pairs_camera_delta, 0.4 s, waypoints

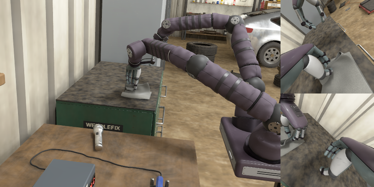R 31 -180 1741, -12 94 32, -99 -10 -9, 40, tips 15 14 139, 21 69 140, 4 69 141, -12 70 136, -27 73 121. L -26 -38 1597, -7 94 34, 5 35 -94, 1, tips 14 -32 140, 21 -47 141, 4 -48 141, -13 -42 136, -28 -45 121. Camera 1482, 7 -94 -32

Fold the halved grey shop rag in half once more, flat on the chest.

R: position x=+0 y=+0 z=+0 thumb thumb_x=+1 thumb_y=+1 thumb_z=+1 index index_x=+0 index_y=+1 index_z=+0 middle middle_x=+0 middle_y=+0 middle_z=+0 ring ring_x=+0 ring_y=+0 ring_z=+0 little little_x=+0 little_y=-1 little_z=+0 | L: position x=+1 y=+2 z=+12 rotation rx=-0.1 ry=-0.3 rz=+0.1 grip=-1 thumb thumb_x=+2 thumb_y=-24 thumb_z=-8 index index_x=-2 index_y=+12 index_z=-6 middle middle_x=+0 middle_y=+8 middle_z=-4 ring ring_x=+0 ring_y=+0 ring_z=+0
